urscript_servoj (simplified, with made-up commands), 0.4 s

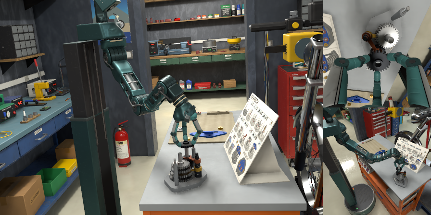R joints 38 45 79 20 -89 154, 544 -321 153, 0 0 -100, -99 11 0, 50, tips 0 -28 150, 31 18 152, -31 18 152. Torso joints 725. Base. Camera 972 -1595 633, -37 90 -24, 93 36 -9
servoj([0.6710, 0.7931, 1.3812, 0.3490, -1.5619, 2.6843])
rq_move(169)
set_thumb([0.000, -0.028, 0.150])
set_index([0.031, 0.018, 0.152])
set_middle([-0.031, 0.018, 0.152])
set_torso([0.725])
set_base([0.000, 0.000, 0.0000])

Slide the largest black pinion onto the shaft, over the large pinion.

servoj([0.6725, 0.7705, 1.3626, 0.3506, -1.5198, 2.6675])
rq_move(195)
set_thumb([0.000, -0.011, 0.143])
set_index([0.002, 0.001, 0.138])
set_middle([-0.003, 0.002, 0.138])
set_base([0.000, 0.000, -0.0004])
